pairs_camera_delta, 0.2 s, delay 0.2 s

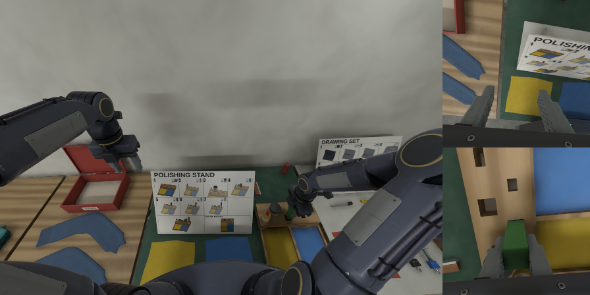R 303 269 716, 0 70 71, 6 71 -70, 26. L -297 66 542, 0 71 71, 100 -5 5, 55. Base. Camera 812, 0 -71 -71

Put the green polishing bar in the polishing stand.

R: position x=-2 y=+3 z=+3 rotation rx=+0.0 ry=+0.0 rz=-0.1 grip=-6 | L: position x=+0 y=+0 z=+0 rotation rx=+0.0 ry=+0.1 rz=-0.1 | base forward=+0 left=+0 turn_left=+0.0
